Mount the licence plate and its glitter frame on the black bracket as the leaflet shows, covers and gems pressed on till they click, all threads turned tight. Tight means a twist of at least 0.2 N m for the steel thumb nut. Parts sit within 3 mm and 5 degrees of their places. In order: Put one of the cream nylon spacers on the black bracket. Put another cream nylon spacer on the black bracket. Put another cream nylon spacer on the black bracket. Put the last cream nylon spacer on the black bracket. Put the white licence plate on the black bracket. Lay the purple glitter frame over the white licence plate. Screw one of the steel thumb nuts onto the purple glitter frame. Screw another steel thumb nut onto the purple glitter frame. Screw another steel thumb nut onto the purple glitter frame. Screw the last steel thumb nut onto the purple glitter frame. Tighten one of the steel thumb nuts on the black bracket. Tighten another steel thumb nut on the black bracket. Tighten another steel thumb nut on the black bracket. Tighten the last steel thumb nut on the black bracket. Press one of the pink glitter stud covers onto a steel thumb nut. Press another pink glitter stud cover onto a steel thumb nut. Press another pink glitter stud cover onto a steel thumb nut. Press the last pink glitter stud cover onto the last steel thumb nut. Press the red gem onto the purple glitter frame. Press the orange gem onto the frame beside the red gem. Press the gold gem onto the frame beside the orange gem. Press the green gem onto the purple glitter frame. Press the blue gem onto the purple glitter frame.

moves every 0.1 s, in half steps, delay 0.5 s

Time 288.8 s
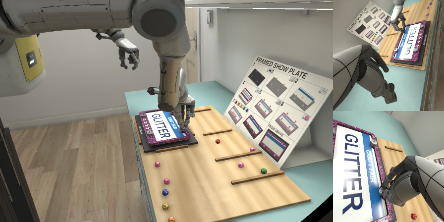C523 R508611473499600497546503589002t517539633i526560633m506555630r489545561e496503384 L450573557500600500416500554018t516473622i517425624m507453580r489457572e350497596

R499536496498556501500t501517494e496544532
R500536494497554500500t501517494e495546534
R500536494497554500500t501517494e493548535
R500536494499556498500t501518494i498495498m500499500e493542538
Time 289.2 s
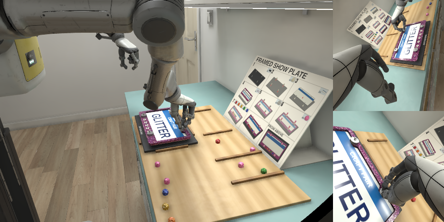C523 R507611473498600499576503565002t517540633i526559633m506557631r489546560e496506386 L450572557500600500416500554018t516473622i517425624m507453580r489457572e350497596

R501536492497556500500t501519493e492544539
R501536492497556500500t502520492m500496499e490546538
R501536492497556500500t502519492e489546539
R502536490498556501500t501519493e488546537
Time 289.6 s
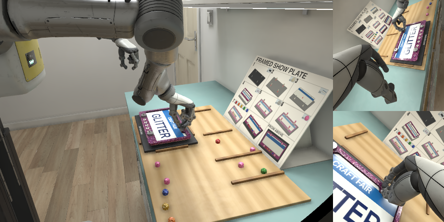C523 R507611473496600500595503531001t517541632i526558634m506558631r489546560e496510391 L450572557500600500416500554018t516473622i517425624m507453580r489457572e350497596

R501536489498556501500t502519492i497496498m500494499e486546536
R499534487497552500500t502521491i498496498e486544536
R498534486497534500500t502520492e490534525
Rt502521491
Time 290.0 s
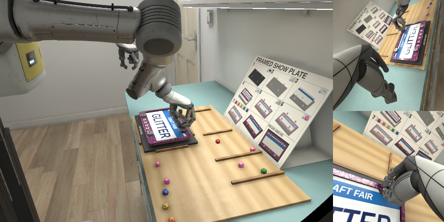C523 R507611474497600501600503492000t517542632i526557633m506560631r489546560e495514398 L450573557500600500416500554018t516473622i517425624m507453580r489457572e350497596

R497532484498506501500t502522491i498497499m500492500
Rt502522491
R497530484t502521491
R497520484t501513495i500502500m501497502r500499502
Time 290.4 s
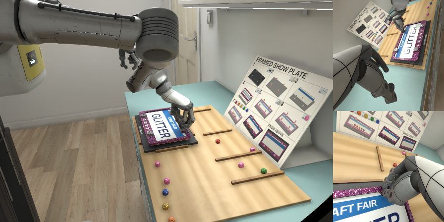C523 R508611474497600502590503457000t518543632i525554632m506561630r489546560e494519404 L450573558500600500416500554018t516473622i517425624m507453580r489457572e350497596

R497506484t499498500i501511502m501505504r500497506
R497494484t498487502i501516503m501510505r500499508
R497484484t497484503i501518504m501511505r500500507
R498472483t498488502i501518503m501512505r500500506
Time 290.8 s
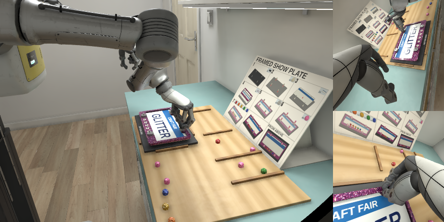C523 R508611474497600503589503455000t518543632i525554632m505561630r489546560e493520405 L450573558500600500416500554018t516473622i517425624m507453580r489457572e350497596

R496468495i500505501m501506502
R499474508m500501500e501480513
R500480516i499498500m500498499
R499488511
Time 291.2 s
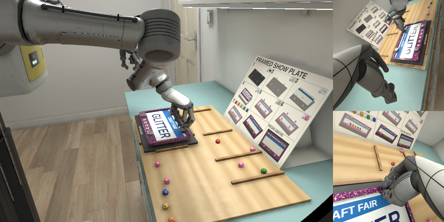C523 R508610473497600502589504454012t516537633i526564634m506565633r489544567e493519405 L451573558500600500416500554018t516473622i517425624m507453580r489457572e350497596

R498496501
R499498496
hold
hold
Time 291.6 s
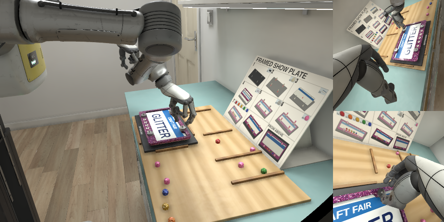C523 R508604473497600502589504454029t515529634i526573636m507574636r489544572e494515404 L451573557500600500416500554018t516473622i517425624m507453580r489457572e350497595

hold
Rt500499500i500502500m500499500
Rt498491502i499511502m499492496
Rt496477502i496525502m498477475
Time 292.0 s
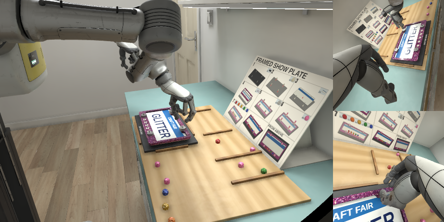C523 R508603474497600502589504454028t515529634i525573636m507573635r489544572e494514405 L451573557500600500416500554018t516473622i517425624m507453580r489457572e350497595

Rt495470500i493531499m499476458
Rt496471497i493526497m500487456
Ri495515497m501498474
Ri497506498m501500488
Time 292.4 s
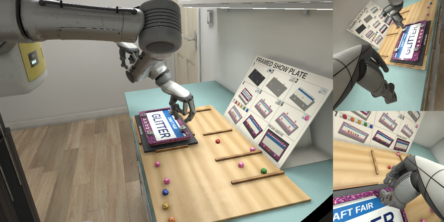C523 R508603475497600501589504454029t515528634i525574636m507572635r489544572e494514405 L451573557500600500416500554018t516473622i517425624m507453580r489457572e350497595

hold
hold
R491490481500492500500t501505500i500498500m500500499
R482484465500482500500t501509501i500495500
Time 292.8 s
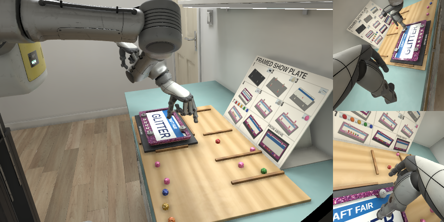C523 R508603474497600502589504454068t509494634i518609635m506547587r489544572e494514405 L451573557500600500416500554018t516473622i517425624m507453580r489457572e350497595

R475490450502474499500t502511501i500493500
R473502442500468497500t502510500i500496498
R471508440499466498500t502510498i500497498e504490441
R470510441500466500500t502510495i500496499e503488439
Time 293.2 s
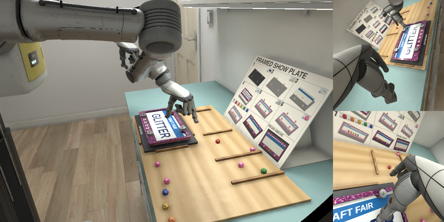C523 R507603474497600501589504454071t509490633i516608635m506547581r489544572e494514405 L451573557500600500416500554018t516473622i517425624m507453580r489457572e350497595

R470510441500466500500t502510492i500493496e500492436
R471510440500466500500t503510490i500490493e497492433
R470508439500466500500t502509493i500490490e494490433
R470510439500466500500t502509496i500491492
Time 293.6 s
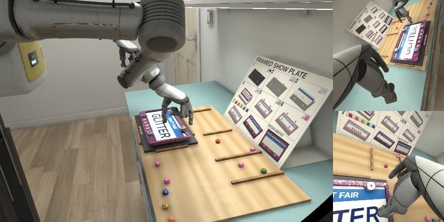C523 R503602463498600501596502474053t511504634i516598636m506547580r489544572e496511394 L451573557500600500416500554018t516473622i517425624m507453580r489457572e350497595

R471510440502466499500t501507499i500491495
R471508440502466499500i501490499
R470510439500466500500i501495500
R471512440500466500500t500502500i500495500e470512412
